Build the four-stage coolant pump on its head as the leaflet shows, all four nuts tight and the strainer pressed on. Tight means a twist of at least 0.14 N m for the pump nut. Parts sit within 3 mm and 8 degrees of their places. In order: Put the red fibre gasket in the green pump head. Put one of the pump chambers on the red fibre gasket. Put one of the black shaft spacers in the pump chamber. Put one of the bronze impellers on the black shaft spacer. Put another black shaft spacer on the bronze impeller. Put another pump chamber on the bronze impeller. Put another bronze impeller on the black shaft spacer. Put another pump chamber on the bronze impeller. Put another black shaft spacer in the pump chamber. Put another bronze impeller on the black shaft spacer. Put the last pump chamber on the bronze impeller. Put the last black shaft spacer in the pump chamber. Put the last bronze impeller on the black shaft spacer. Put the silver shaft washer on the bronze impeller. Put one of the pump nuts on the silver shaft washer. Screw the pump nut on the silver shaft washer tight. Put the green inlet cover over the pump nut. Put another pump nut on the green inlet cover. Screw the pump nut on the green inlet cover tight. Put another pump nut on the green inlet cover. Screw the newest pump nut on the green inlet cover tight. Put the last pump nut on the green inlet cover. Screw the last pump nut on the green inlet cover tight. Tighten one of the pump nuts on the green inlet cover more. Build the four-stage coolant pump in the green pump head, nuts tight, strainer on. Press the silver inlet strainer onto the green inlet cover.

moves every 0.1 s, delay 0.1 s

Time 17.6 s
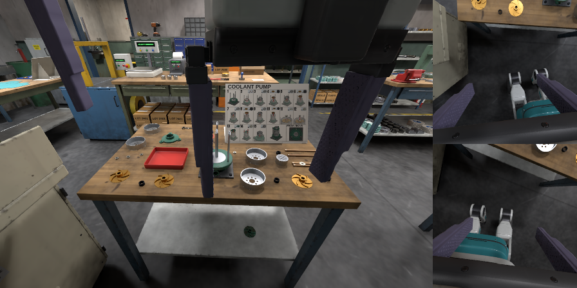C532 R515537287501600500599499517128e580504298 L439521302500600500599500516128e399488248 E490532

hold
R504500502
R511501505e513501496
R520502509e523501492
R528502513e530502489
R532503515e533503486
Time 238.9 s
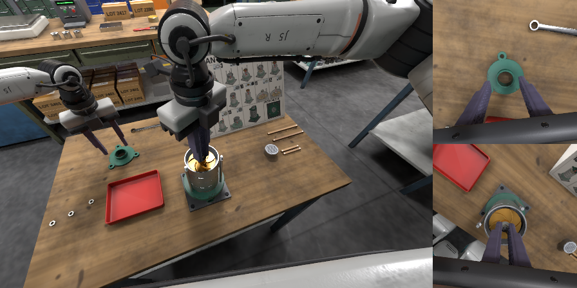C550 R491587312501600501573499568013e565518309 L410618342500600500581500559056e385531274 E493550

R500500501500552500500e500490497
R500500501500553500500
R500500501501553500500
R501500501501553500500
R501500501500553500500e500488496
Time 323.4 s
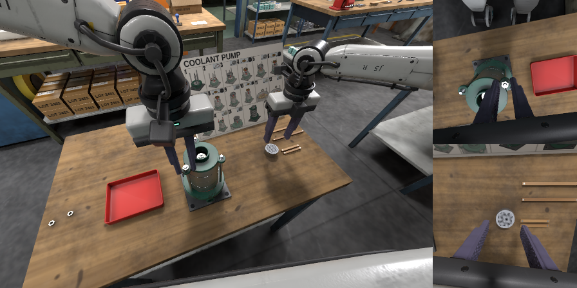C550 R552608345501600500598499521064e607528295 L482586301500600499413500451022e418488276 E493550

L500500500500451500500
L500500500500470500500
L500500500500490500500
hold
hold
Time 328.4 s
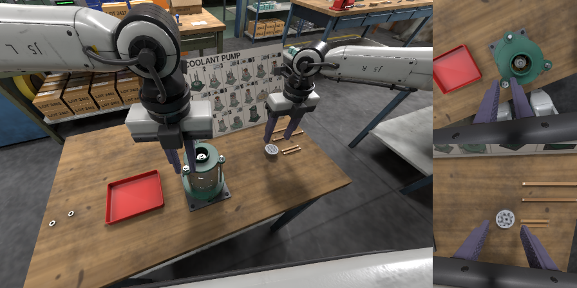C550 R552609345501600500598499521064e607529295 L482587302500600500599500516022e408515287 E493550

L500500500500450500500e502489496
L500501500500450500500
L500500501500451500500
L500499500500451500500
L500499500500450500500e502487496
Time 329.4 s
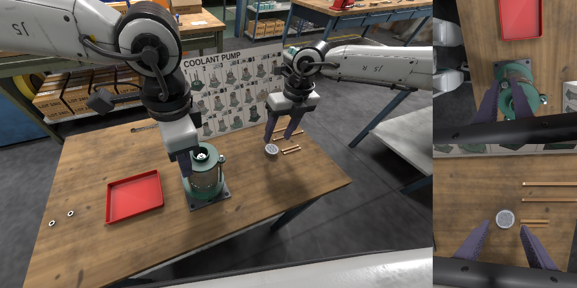C550 R552609345501600500598499521064e607529295 L482586301499600500453500588022e411503283 E493550

L500500500500450500500
L500500500501450500500
L499500499500451500500e506485493
L500499500500454500500
L500499500500471500500
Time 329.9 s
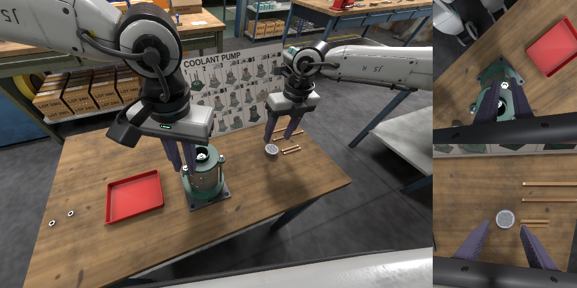C550 R552609345501600500598499521064e607529295 L482587301500600499401500513022e414496280 E493550

L500500500
hold
L500500500500500500485
L500500500
hold
hold
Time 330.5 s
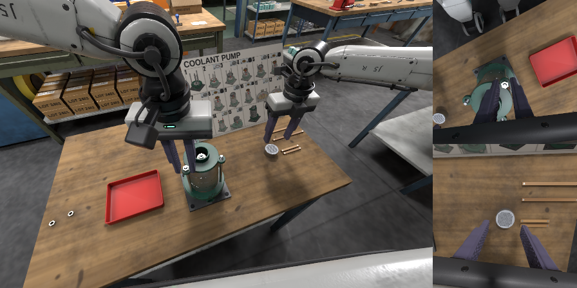C550 R552609345501600500598499521064e607529295 L482587301500600499400500496016e415494279 E493550

L500500500500504500500
L500500500500520500500
L500500500500537500500
L500500500500544500500
L500500500500545500500
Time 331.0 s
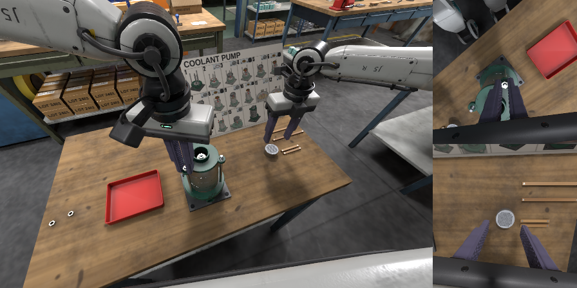C550 R552609345501600500598499521064e607529295 L482587301499600499403500526012e414496280 E493550

L500500500500545500500e496510504
L501500500500545500500
L501500500500545500500
L501500500500546499500
L500500500499546500500e496510503
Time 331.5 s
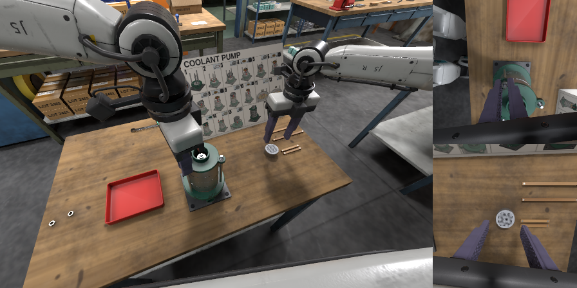C550 R552609345501600500598499521064e607529295 L482587301499600500465499594012e411504284 E493550

L500500500499542500500
L500500500500526500500
hold
hold
L500500500500500500500
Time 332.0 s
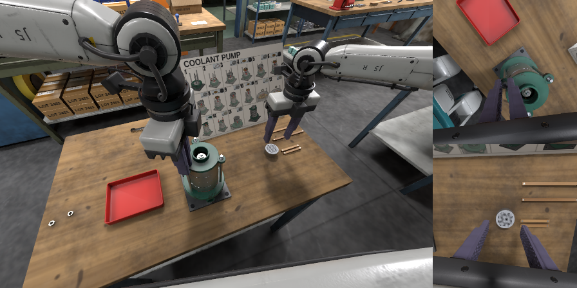C550 R552608345501600500598499521064e607529295 L482586301499600500514500599012e410507284 E493550

hold
L500500500500502500500
L500500500500512500500
L500500500500522500500
L500500500500526500500
L500500500500525500500
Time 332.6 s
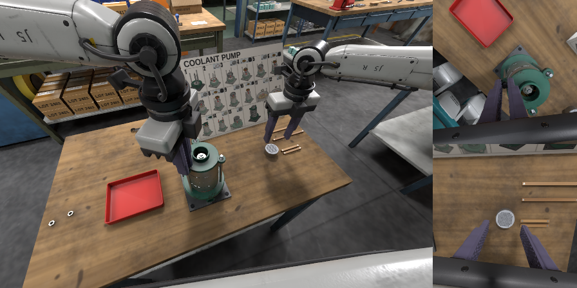C550 R552608345501600500598499521064e607529295 L482586301499600501531500595012e410508285 E493550

L500500499499516500500
hold
hold
L500500499500500500500
hold
L500500500500506500500
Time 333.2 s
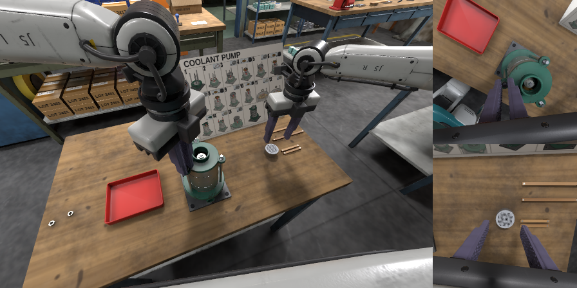C550 R552609345501600500598499521064e607528295 L482586301499600501553500585012e409510285 E493550

L500500500500517500500e500500500
L500500499500525500500
L500500499500528500500
L500500499499521500500
L500500499499510500500
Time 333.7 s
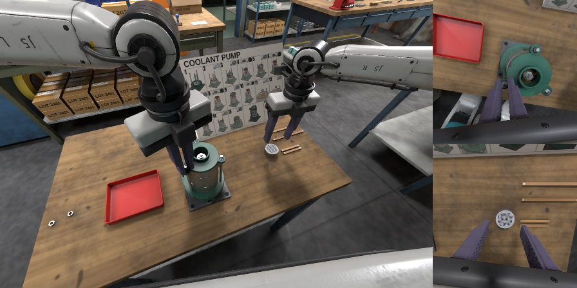C550 R552609345501600500598499521064e607529295 L482586302500600501581500558012e409512286 E493550

hold
hold
L500500499500511500500
L500500499500523500500
L500500499500527500500
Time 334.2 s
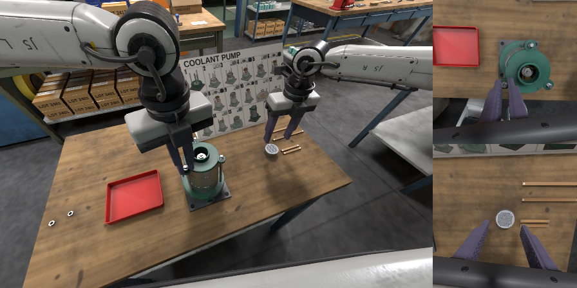C550 R552609345501600500598499521064e607529295 L482586302500600501589500546012e409512286 E493550

L500500499500526500500
L500500499500516500500
L500500499500506500500
hold
hold
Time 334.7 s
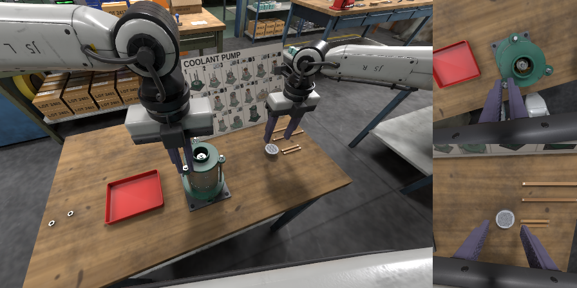C550 R552609345501600500598499521064e607529295 L482586302500600501598500518012e408515287 E493550

L500500499499512500500e501498500
L500500499499523500500
L500500499500527500500
L500499499500526500500
L500499499500516500500
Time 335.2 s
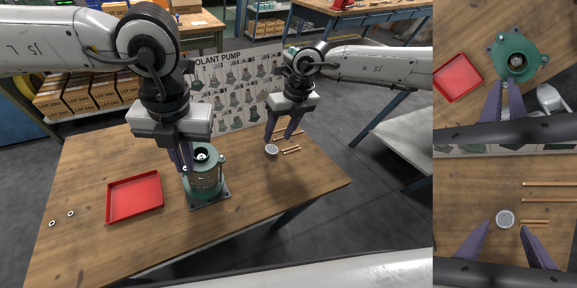C550 R552609345501600500598499521064e607529295 L482587302500600501599500485012e408515287 E493550

hold
hold
L500500499500512500500
L500500499500524500500
L499500499500528501500
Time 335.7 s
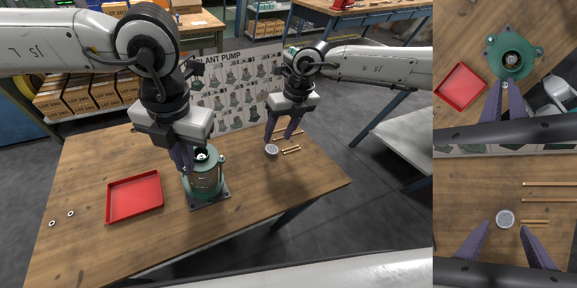C550 R552609345501600500598499521064e607529295 L482587302500600501592500460012e408517287 E493550

L499500499500526501500
L499500499500516500500
hold
hold
L499500499499501501515
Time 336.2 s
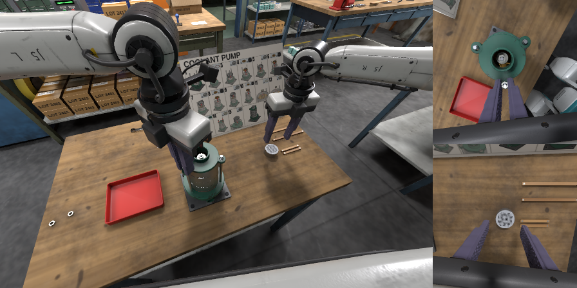C550 R552609345500600500598499521064e607529295 L482587302501600501579500439012e408519288 E493550

L499500499499500501510
hold
hold
hold
hold
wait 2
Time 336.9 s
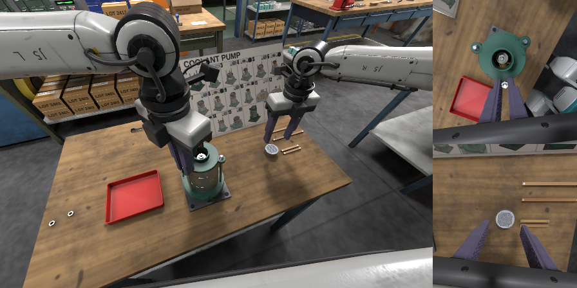C550 R552609345501600500598499521064e607529295 L482587302500600500579500439012e408519288 E493550

hold
hold
L500500501500497500500
L500500501500479500500e501493498
L500499500500459500500
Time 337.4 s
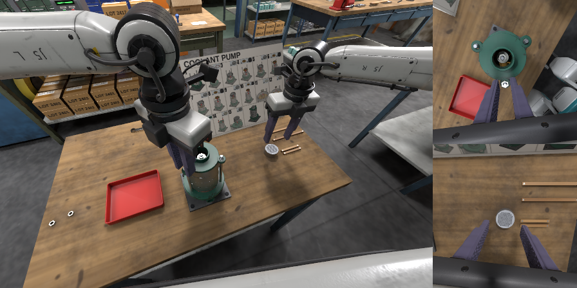C550 R552609345501600500598499521064e607529295 L482587302500600500587500450022e408517287 E493550

L501499500500450500500
L500500500500449500500
L500501500500449500500
L500500500500448500500e501488497
L500500500501449500500
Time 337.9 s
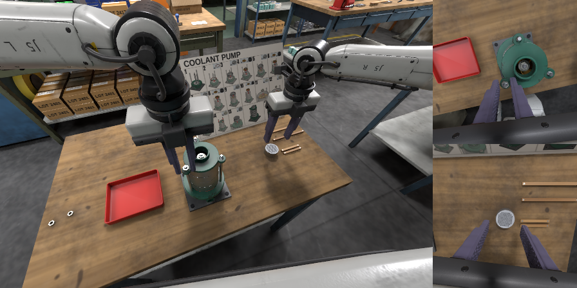C550 R552608345501600500598499521064e607528295 L482586302500600500594500534022e409514287 E493550

L500500500501449500500
L500500500500449500500
L500500500500449500500e502489496
L500500500500449499500
L500499500500449499500
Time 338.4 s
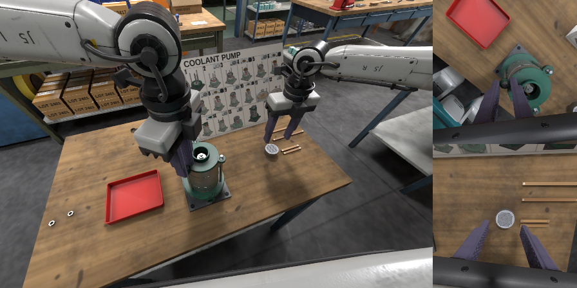C550 R552609345501600500598499521064e607528295 L482586301499600500524500597022e410508285 E493550

L500499500500449500500e504487496
L501500501500449500500
L501500500500449500500
L500500500500452500500e505487495
L500500500500470500500
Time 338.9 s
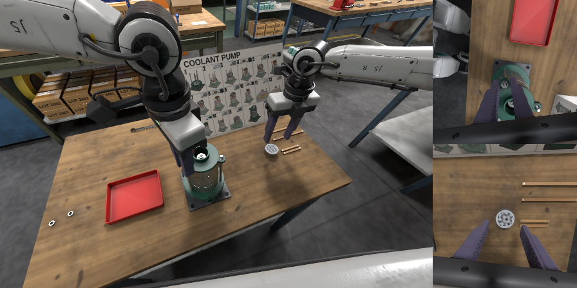C550 R552609345501600500598499521064e607529295 L482586301500600500427500568022e412500282 E493550

hold
hold
L500500500500500500485
hold
hold
hold
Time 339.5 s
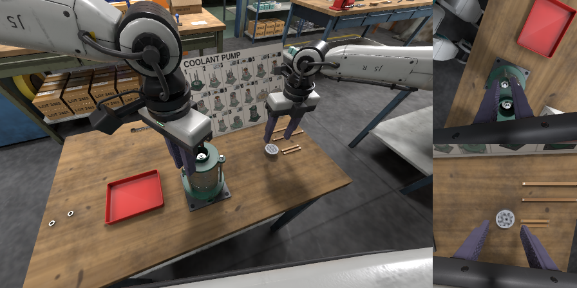C550 R552609345501600500598499521064e607529295 L482587301499600499421500561021e412500282 E493550

hold
hold
L500500500500503500500
L500500500500513500500
L500500500500525500500
L499500500500530500500
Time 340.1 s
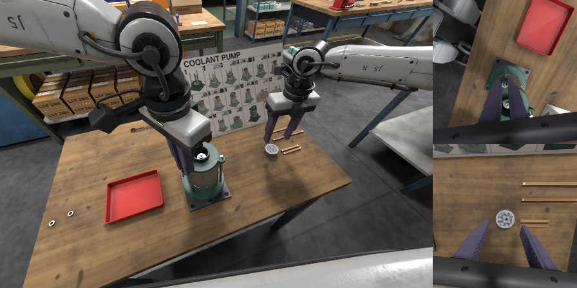C550 R552609345501600500598499521064e607529295 L482587301499600500430500571012e412501282 E493550

L499500500500531500500
L499500500500531500500
L499500499500528500500
L499500499500518500500
hold
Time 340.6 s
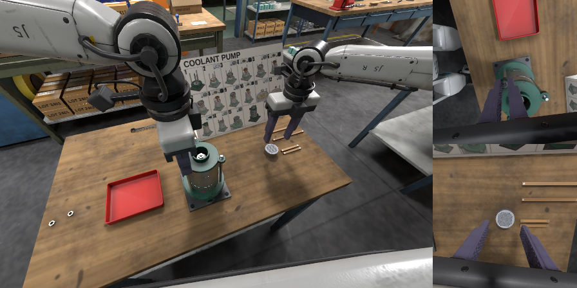C550 R552609345500600500598499521064e607529295 L482587301500600500476500597012e410505284 E493550

hold
L499500500500512500500e500499500
L499499500500523500500
L499500500500527500500
L500500500500526501500
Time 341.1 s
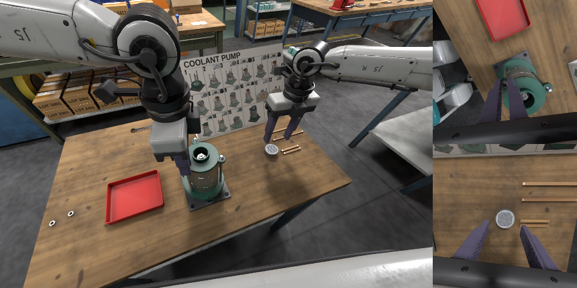C550 R552609345500600500598499521064e607529295 L482587301500600500496500600012e410506284 E493550

L500500500500517501500
hold
hold
L500500500500512500500
L500500500500524500500
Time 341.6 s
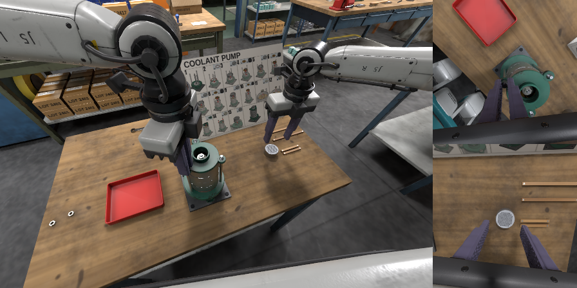C550 R552609345501600500598499521064e607529295 L482587301499600500520500598012e410508285 E493550

L500500500500528500500
L500500500500526500500
L500500499500516500500
hold
L500500499499502500500
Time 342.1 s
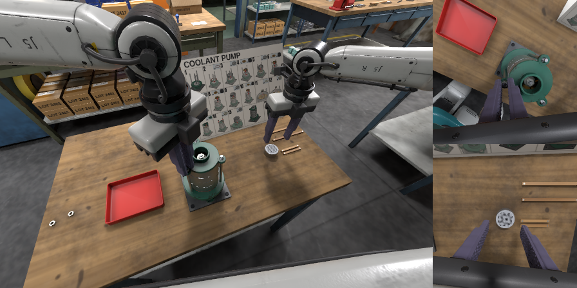C550 R552609345501600500598499521064e607529295 L482587301499600501557500582012e409511286 E493550

hold
hold
L500500500500513500500e500499499
L500500500500524500500
L500500500500528500500
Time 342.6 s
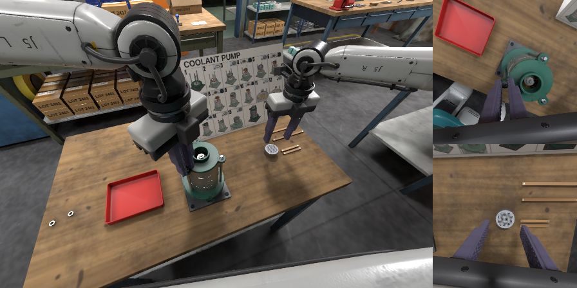C550 R552609345501600500598499521064e607529295 L482587301500600500564500577013e409510286 E493550

L500500500500526500500
L500500500500517500500
hold
hold
L500500500500500500514
